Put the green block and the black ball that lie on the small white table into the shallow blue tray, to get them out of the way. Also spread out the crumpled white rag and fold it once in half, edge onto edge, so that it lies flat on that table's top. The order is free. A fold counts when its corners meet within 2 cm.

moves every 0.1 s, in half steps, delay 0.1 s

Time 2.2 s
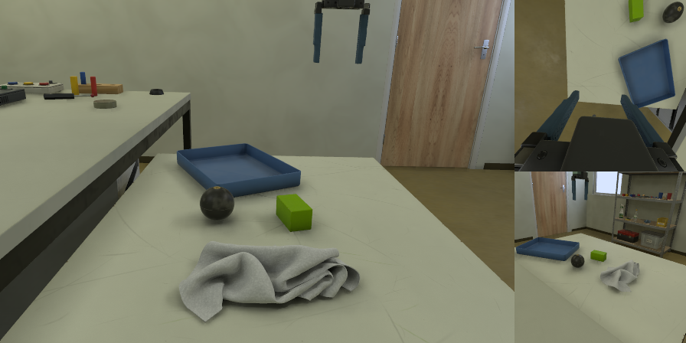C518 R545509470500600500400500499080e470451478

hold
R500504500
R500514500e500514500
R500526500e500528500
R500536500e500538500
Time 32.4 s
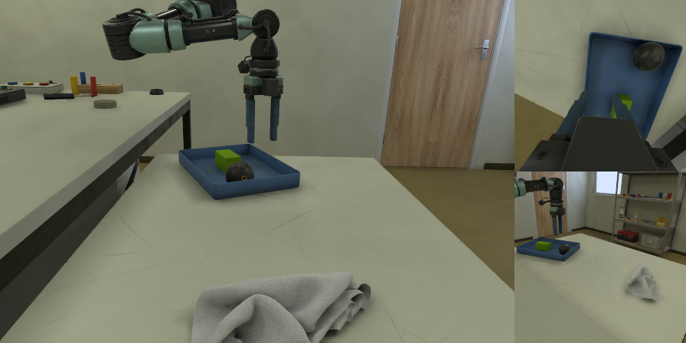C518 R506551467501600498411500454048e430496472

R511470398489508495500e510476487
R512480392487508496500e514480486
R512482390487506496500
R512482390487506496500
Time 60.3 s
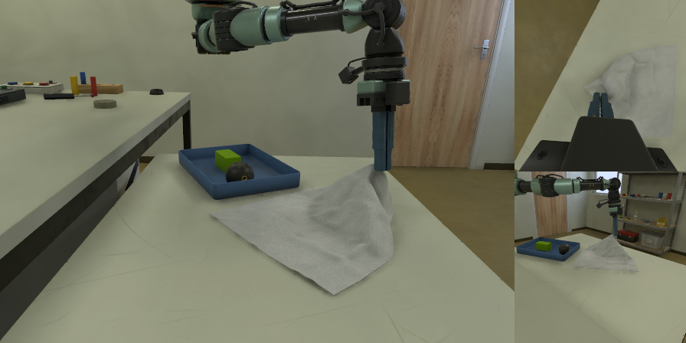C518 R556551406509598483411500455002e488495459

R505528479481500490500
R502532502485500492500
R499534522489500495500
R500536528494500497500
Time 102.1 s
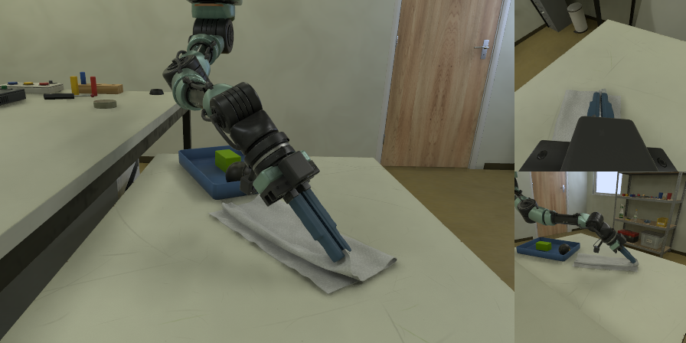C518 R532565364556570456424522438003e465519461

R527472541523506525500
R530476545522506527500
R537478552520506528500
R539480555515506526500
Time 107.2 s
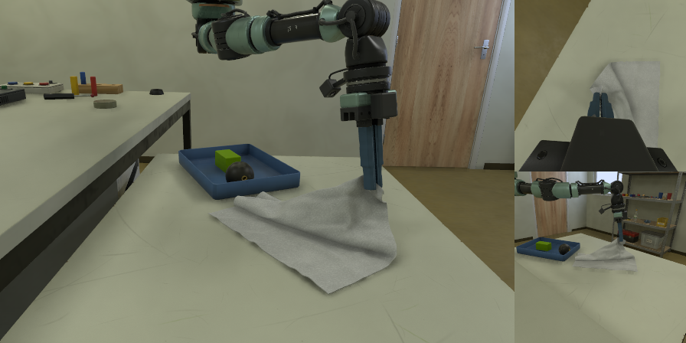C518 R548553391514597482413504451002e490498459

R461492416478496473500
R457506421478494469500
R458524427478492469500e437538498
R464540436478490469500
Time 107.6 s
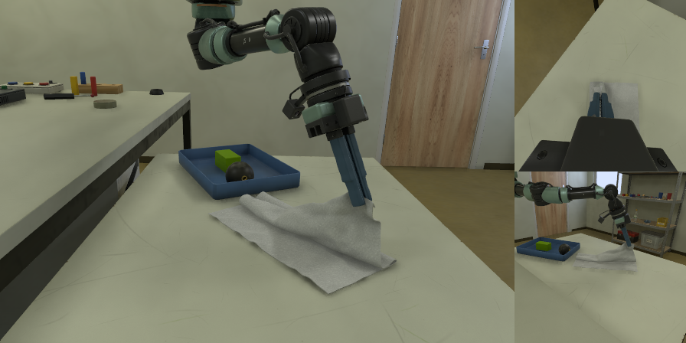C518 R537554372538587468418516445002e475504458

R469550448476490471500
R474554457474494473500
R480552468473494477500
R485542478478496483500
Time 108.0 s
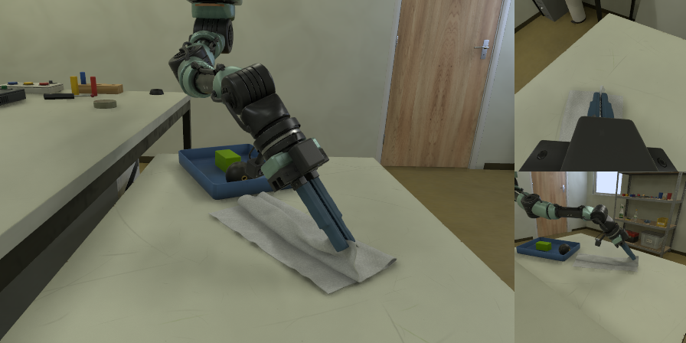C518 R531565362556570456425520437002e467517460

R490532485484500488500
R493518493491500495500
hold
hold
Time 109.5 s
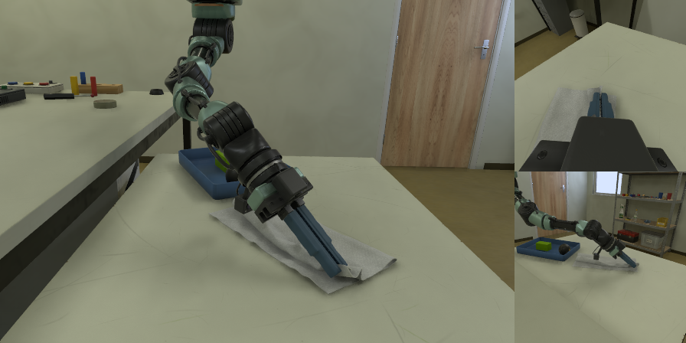C518 R530570361560564451426519435002e466523462

R508466515517508520500
R509460519519510526500
R514456526520510528500
R519456536520508528500
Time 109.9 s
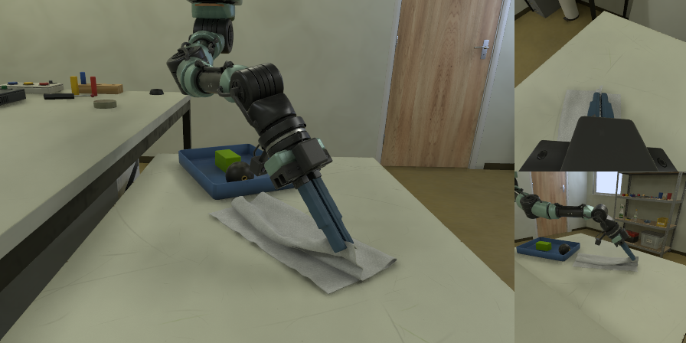C518 R532562364545578456419514443002e467514460

R531456550519504526500e541440491
R543456565519500524500
R552466574519496524500
R556484577519492524500
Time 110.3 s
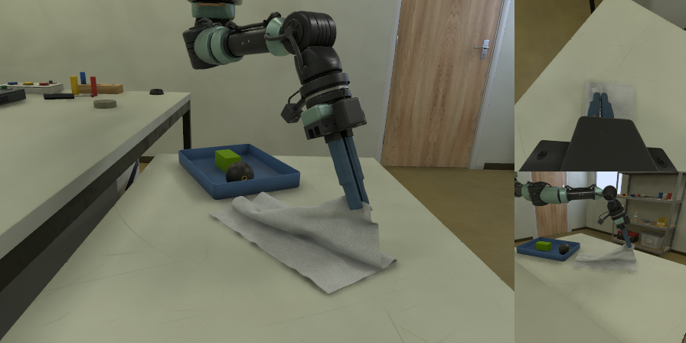C518 R541551379526592469416505445002e479500458

R560508575515490520500
R560528571512488515500
R554542562509488511500
R547548552507490509500
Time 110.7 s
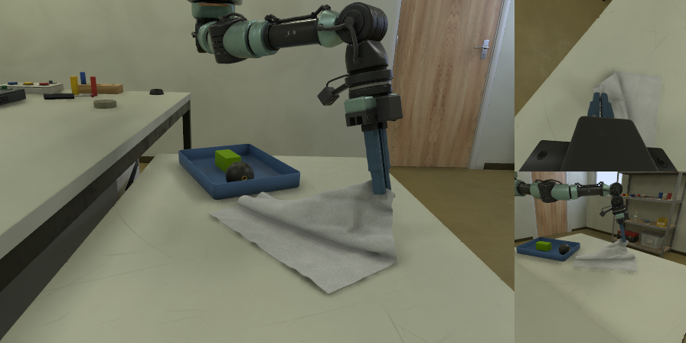C518 R554556394516597480421501439002e491500460

R540552543505490505500
R532556532504490501500
R525550523502490502500
R518540518500494502522
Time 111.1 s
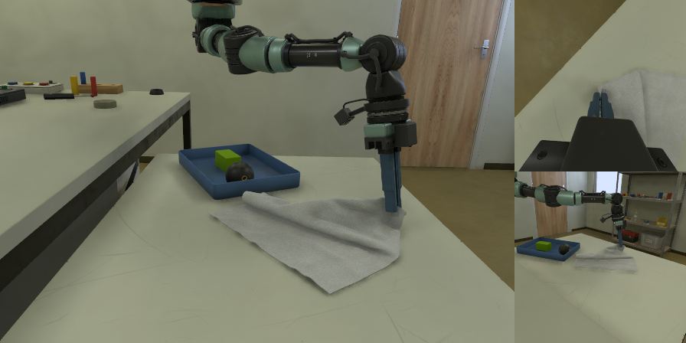C518 R562568402514598484425500433002e496506462

R511522511500496500500
hold
hold
hold
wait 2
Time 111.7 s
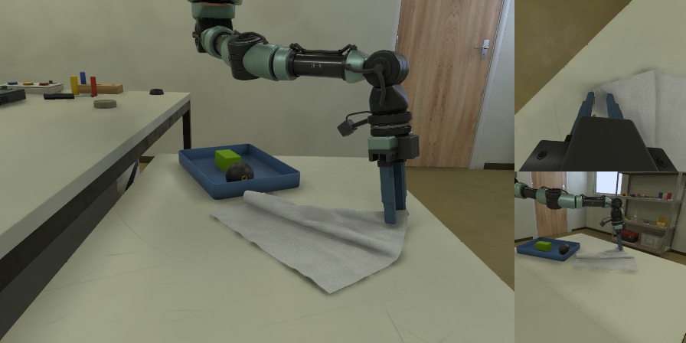C518 R563571403514598485427500432024e497507462

hold
R498500498
hold
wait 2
R500476500e496482497
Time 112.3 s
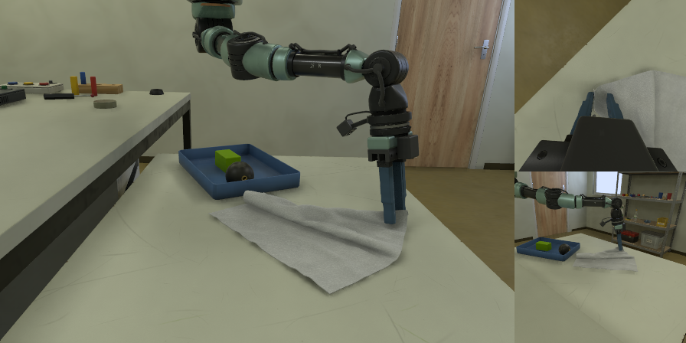C518 R563571403514598485427500432024e497507462

R492450503500500500516e486470488
R469442508502502502500
R444448515504504503500
R420468520507504505500
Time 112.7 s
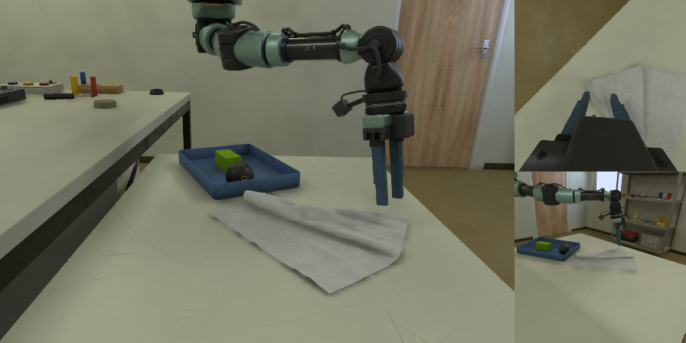C518 R556559405513598485425500433040e488502459

R406488524507504505500
R402498525509506505500e406508494
R400498525509506507500e415502499
R400498525509504507500e414504507
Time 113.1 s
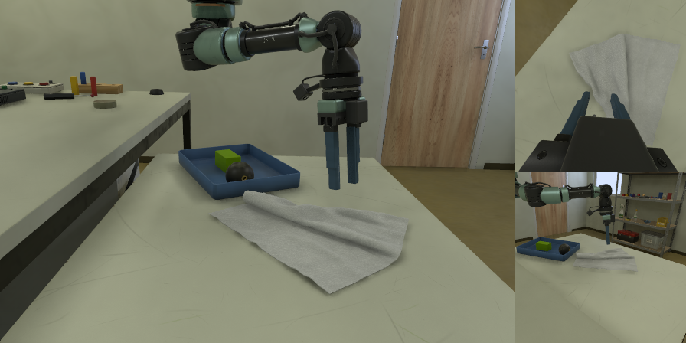C518 R535557410508599490423500436040e467503458

R402498525509504505500e419504511
R402498525509506507500
R402500525509506507500
R402498525509504505500
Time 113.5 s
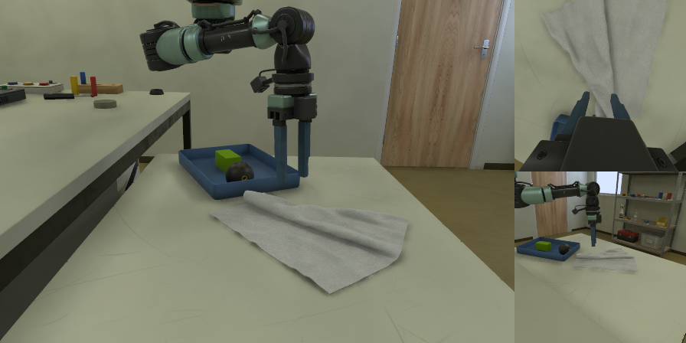C518 R513557416504600495420500439040e449505461

R408498524507504505500e433498525
R428498517507504505500
R449498513505504505500
R475500507
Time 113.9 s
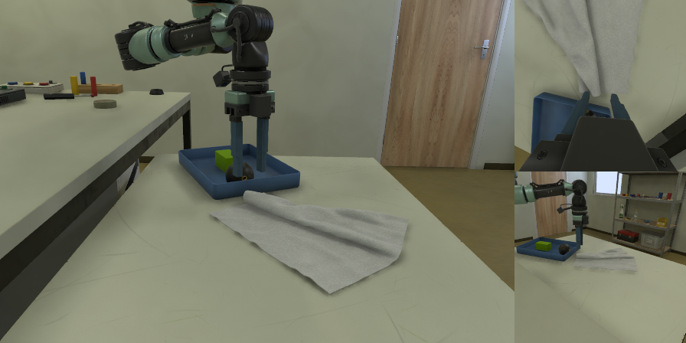C518 R497556420500600499419500442040e438505466

hold
R500500500
hold
R500500500500500498484
R502504502495496495500
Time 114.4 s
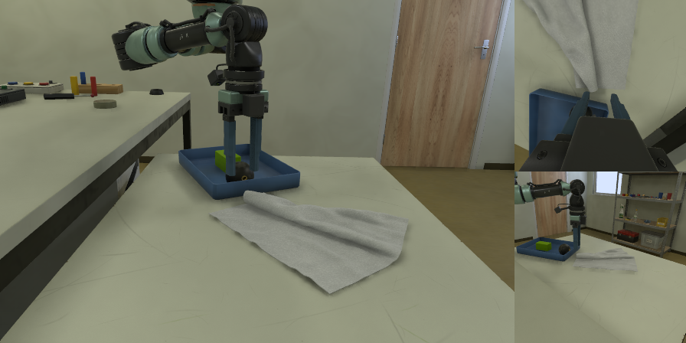C518 R496556420500600500419500442035e437505466

R503508506489494489500
R503512510482492484500
R506514511477492481500
R506514513477490481500
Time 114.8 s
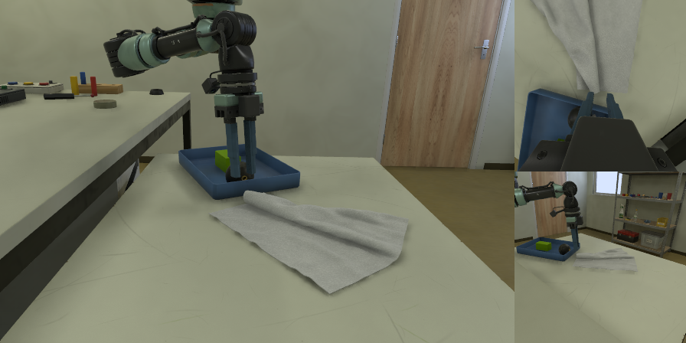C518 R497559422512598487422501437024e429511472

R506512513477490479500
R506512513477490479500
R506512513477490481500
R506508511482492484500
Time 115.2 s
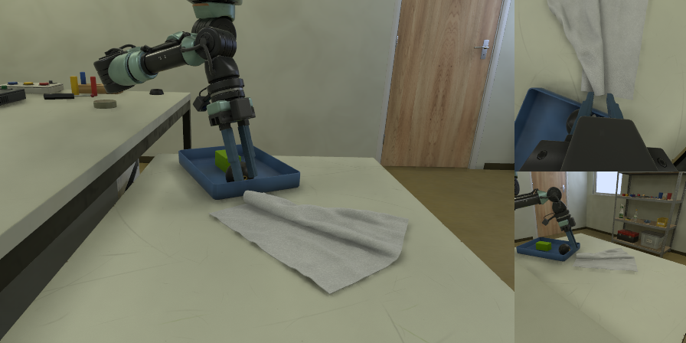C518 R498561425526593473427501432024e421518481

R503506508489494489500e480520533
R501502504493498495500
hold
hold
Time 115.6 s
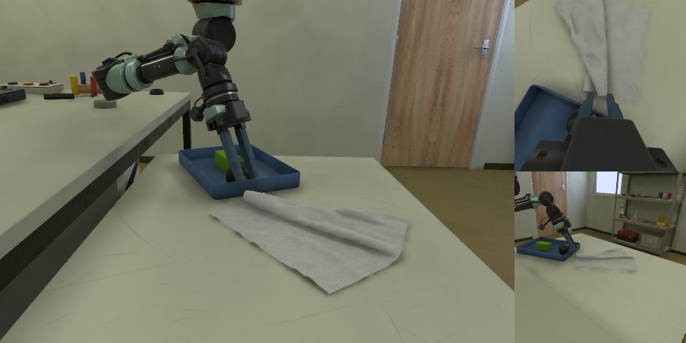C518 R499562426533588467429500430024e417523489

hold
R503510492502492502504
R506518485502486504500
R506522485502486504500
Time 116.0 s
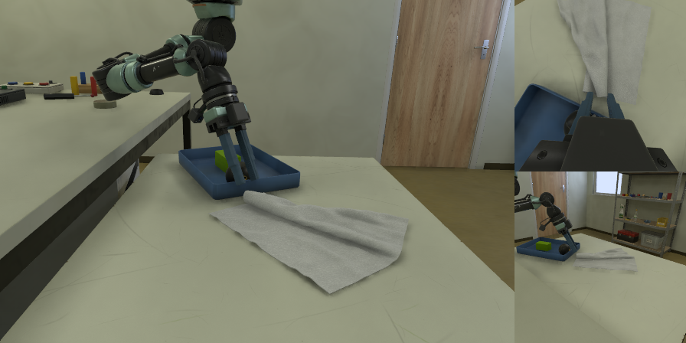C518 R499564424534589469433500426028e418523487

R505522489502490504500
R505522493502494502500
R503522496
R502514498
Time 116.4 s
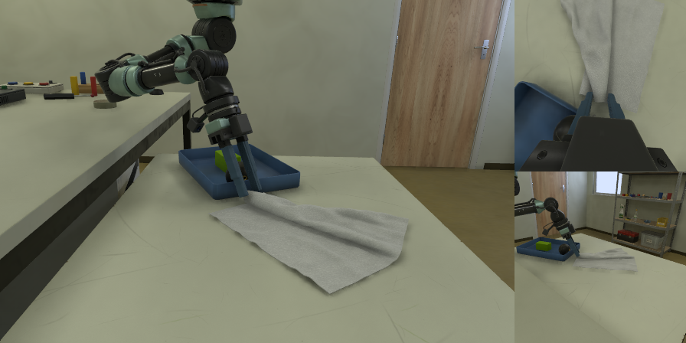C518 R500569423534590473437500422028e420524486

hold
hold
R500500500500500500472
hold
hold
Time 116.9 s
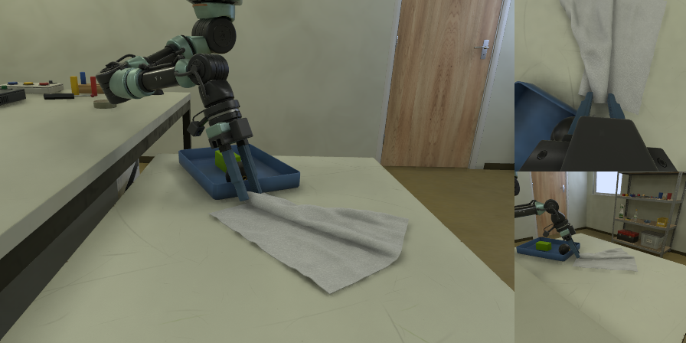C518 R500570423534590473437500422018e420525486

hold
hold
hold
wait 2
R509474505
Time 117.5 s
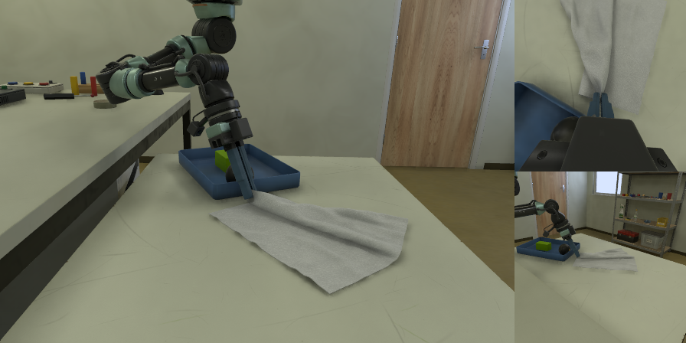C518 R500570423534590473437500422003e420525486

R519448510
R533440522502506504500e514460466
R547444532505510505500
R557456539505516507500
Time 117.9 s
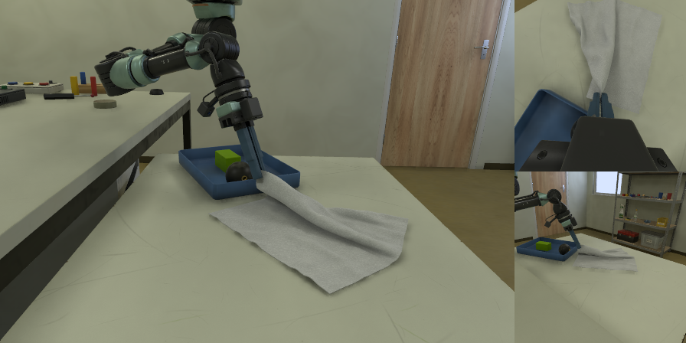C518 R507558427531591473434500425003e423517479

R562468544507518507500
R554476539507516507500
R540480531507514505500
R522490517
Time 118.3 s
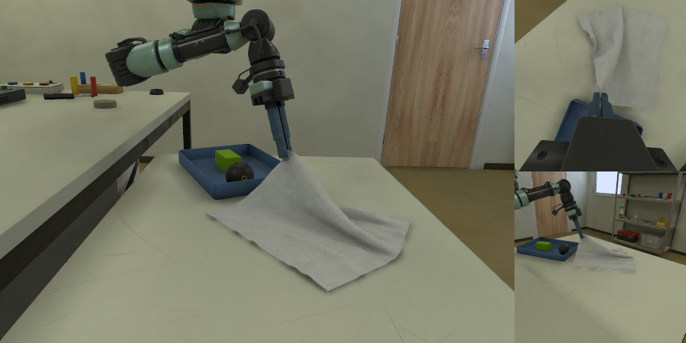C518 R519552435522594474425499434003e434512469

hold
R500500500
hold
hold
R502502498499506506500
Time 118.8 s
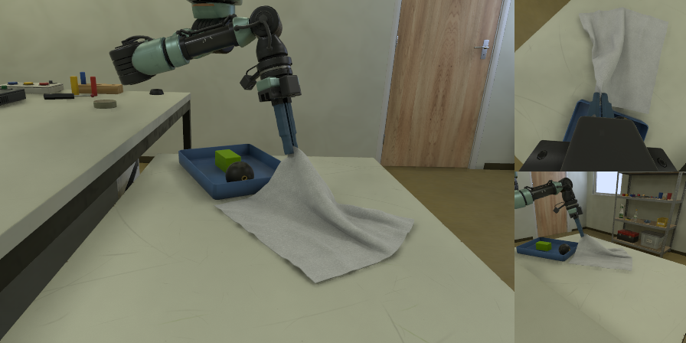C518 R520551436522594474424500435003e435512469

R502502498498512514500
R504504499495516523500
R504504499495518527500e556460469
R504502499494520529500e561448470
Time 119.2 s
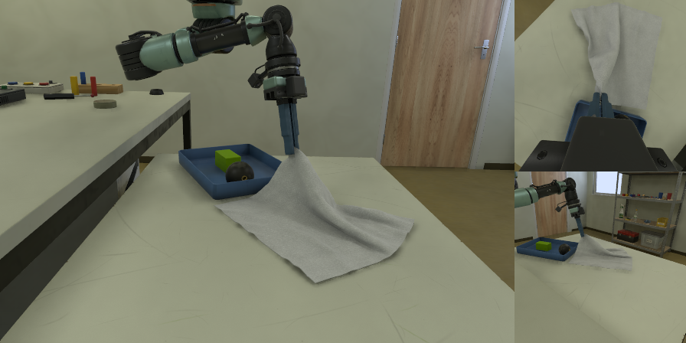C518 R521552436508595470419488442003e444506463

R504502499494520529500e565442473
R504502499493520527500e568442477
R504502499495520527500e569444485
R504500499495520527500e573450491
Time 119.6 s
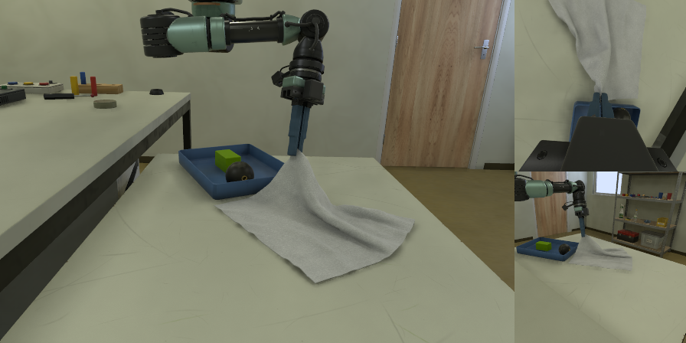C518 R521553436485593467416471454003e455496459

R504498499495518527500e574456496
R502498502495514521500
R502500502496510515500e540482501
hold
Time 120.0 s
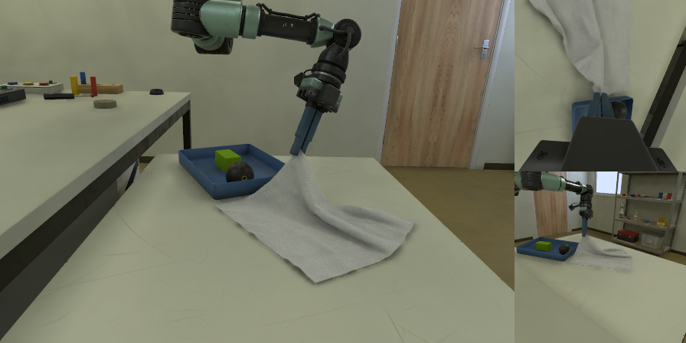C518 R522552436462587467418452468003e472487458

hold
R500500500500500500500
hold
R500496498
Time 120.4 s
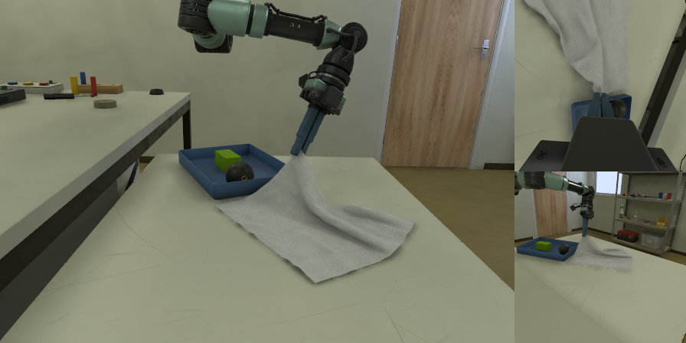C518 R522552436460586468419450469003e473486458

R495482491e499474504
R490466481e493452509
R485454474e490440513
R482450472e488444514
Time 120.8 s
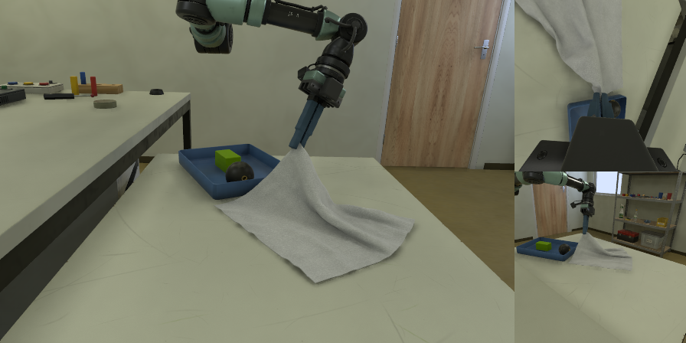C518 R520546432460586467419450469003e472477460

R485454476
R490466481
R493482489
hold
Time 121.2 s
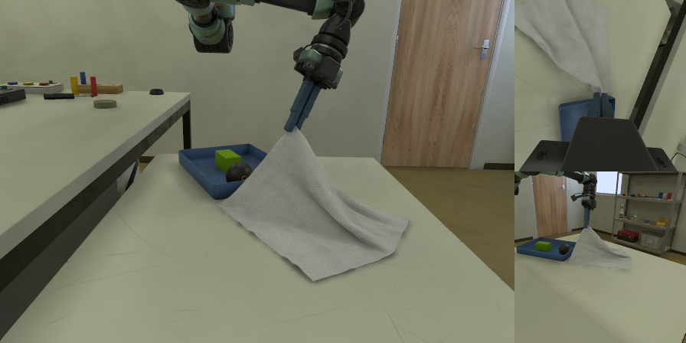C518 R517538428460586468419451469003e469472461

hold
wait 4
R502500502
hold
R500500500
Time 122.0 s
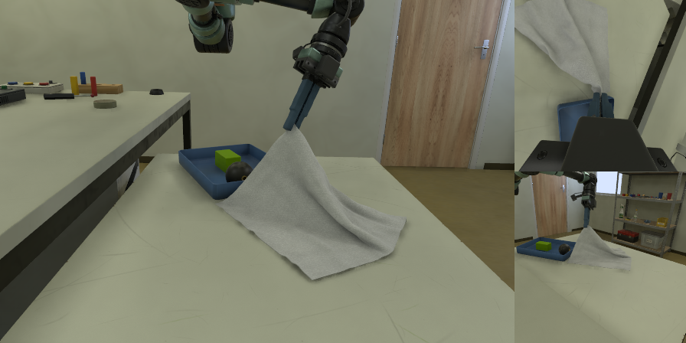C518 R517538428460586467419451469003e469472461

hold
hold
R500502500503498494500
R500504498508494487500
R498504498513490478500
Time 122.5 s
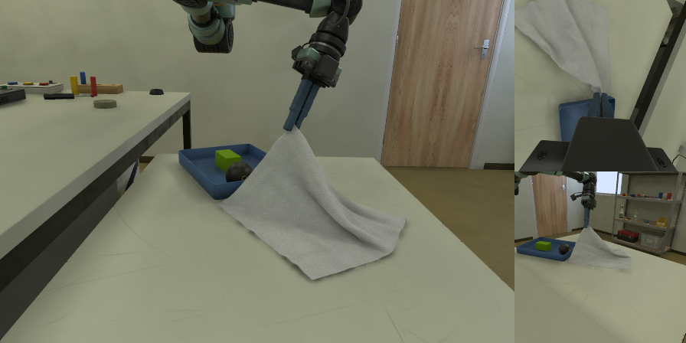C518 R517539428465589469417456466003e466473461

R498504498517488474500
R498504500516488472500
R500504500516488472500e441514510
R500502500516488472500
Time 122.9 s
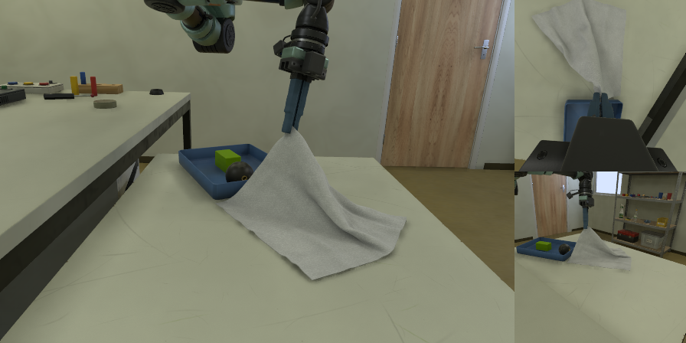C518 R517540428487597479414478454003e453476462

R498502498516488472500
R498502498516488472500
R500502500516490472500
R500500500516490472500
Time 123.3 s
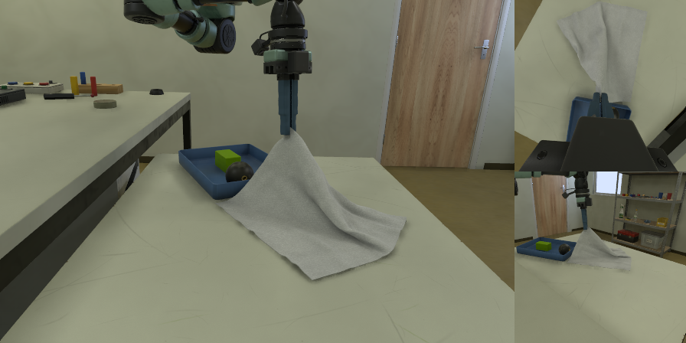C518 R517540428510599491416503445003e442483464

R498500498516488472500
R498500500516488472500
R498500500516488472500
R498498500517488474500
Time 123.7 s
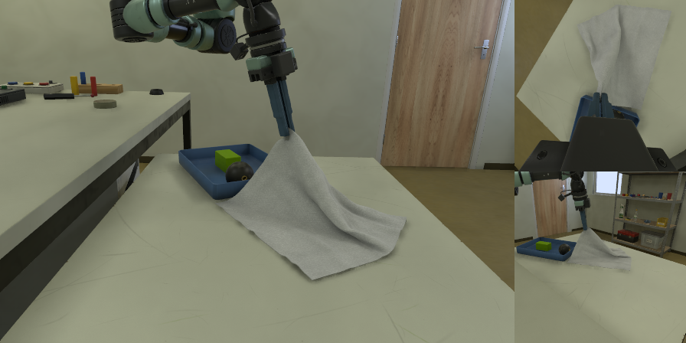C518 R516540428531595505425528440003e435493467

R498498500515488474500
R498500500511492478500e491528505
R498500500508494485500
R498500500505496493500
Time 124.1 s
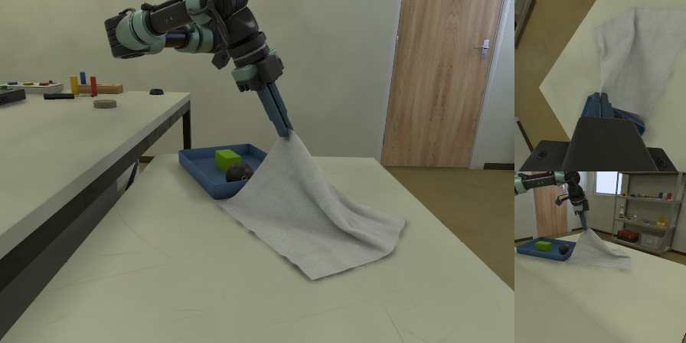C518 R516539428546587516436545438003e433499468

hold
hold
R507502507506498503500
R512506515513494508500
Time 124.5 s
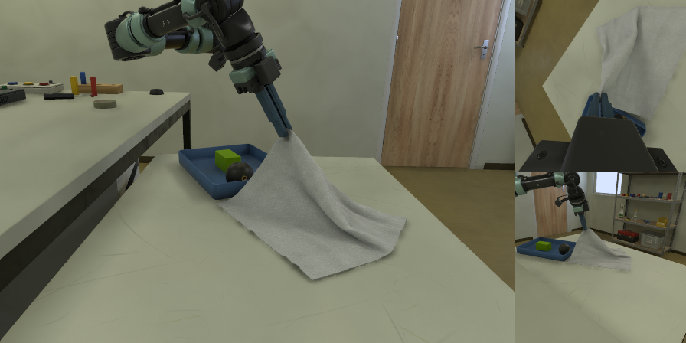C518 R516540428545587519436547439003e434500467

R517510522518492514500
R520512528522490515500
R520514530522490517500
R522520529522488517500
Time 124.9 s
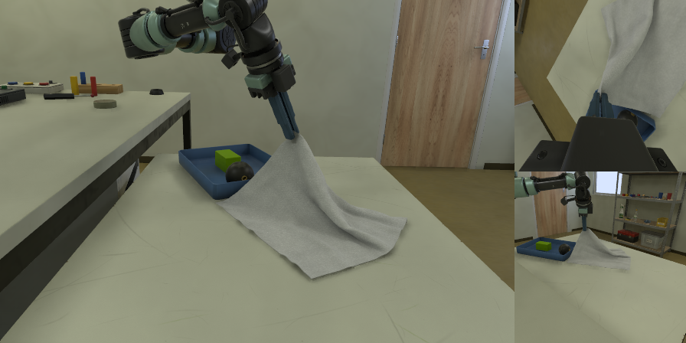C518 R521542434533587536435549442003e445498462

R522526527521488520500
R519528526518490518500
R515522520514492514500
R510516515509494511500
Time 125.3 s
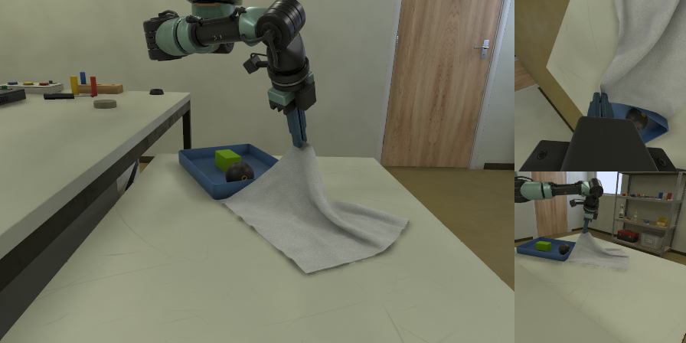C518 R525548439519584550433548443003e458499459

R505508507
R502502502e506494497
R500500500
hold
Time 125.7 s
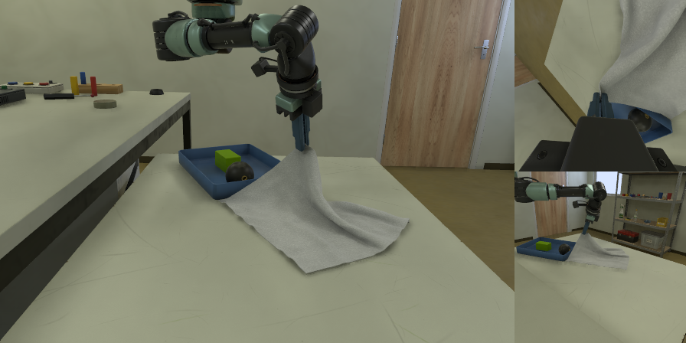C518 R525549440516584552433548443003e460499458

R500500500502500500500
R500500500500500500500
R500500500492502499500
R500500498484504498500
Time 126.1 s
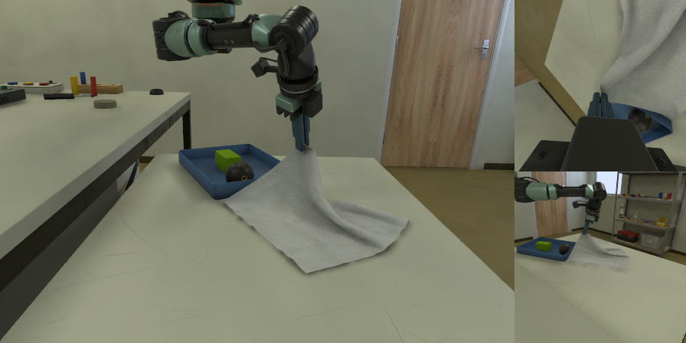C518 R525549440516585550433547443003e459499458

R502500498476508499500
R501500496470510500500
R500500498467510498500e449478515
R500500498467508498500
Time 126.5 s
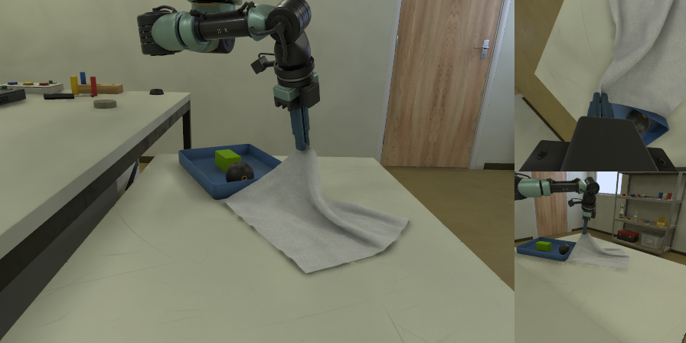C518 R526549440519593532429536439003e452497460

R500500498467508498500
R500500500466510498500
R500500500466510498500
R500500500467510498500
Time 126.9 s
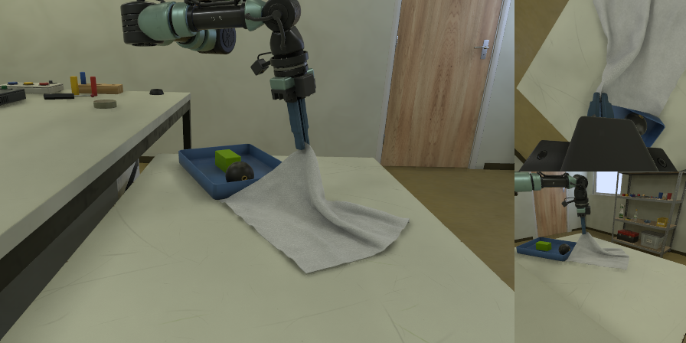C518 R526549440522598502425518437003e441492464

R500500498467510498500
R500500498467508498500e485478510
R500500500467508498500
R500500500466510498500
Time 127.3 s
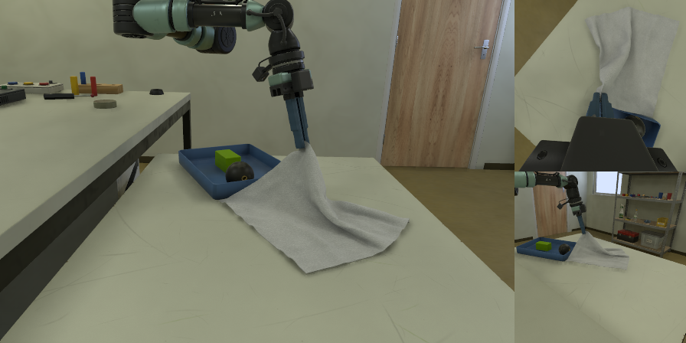C518 R526549439522595476421504439003e437487466

R500500500466510500500
R500500502470508500500
R500500502476506499500
R500498500482504498500e508488499
